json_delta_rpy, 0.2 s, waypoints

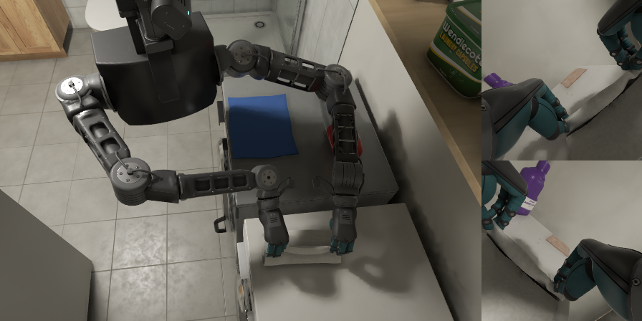R 595 165 918, 35 -10 -93, 93 -11 36, 0, tips 15 34 123, 21 47 125, 4 46 125, -12 47 122. L 646 324 919, 35 -11 -93, -83 43 -36, 1, tips 14 -33 124, 21 -48 125, 4 -49 126, -13 -47 121. Base. Camera 836 -49 1873, -50 20 -84, 35 94 1

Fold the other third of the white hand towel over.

{"right": {"position": {"x": -25.0, "y": 8.1, "z": -12.6}, "rotation": {"roll": -1.5, "pitch": -3.5, "yaw": 0.0}, "thumb": {"thumb_x": 5.6, "thumb_y": 42.1, "thumb_z": -23.2}, "index": {"index_x": -3.4, "index_y": -26.1, "index_z": -15.5}, "middle": {"middle_x": 1.0, "middle_y": -12.8, "middle_z": -7.7}, "ring": {"ring_x": 0.0, "ring_y": 0.7, "ring_z": 0.0}}, "left": {"position": {"x": -23.5, "y": 6.6, "z": -12.5}, "rotation": {"roll": -1.5, "pitch": -4.2, "yaw": 0.1}, "grip": 0.00, "thumb": {"thumb_x": 7.2, "thumb_y": -44.3, "thumb_z": -24.9}, "index": {"index_x": -3.6, "index_y": 26.3, "index_z": -15.2}, "middle": {"middle_x": 1.0, "middle_y": 15.4, "middle_z": -9.1}, "ring": {"ring_x": 0.0, "ring_y": -0.5, "ring_z": 0.0}}}
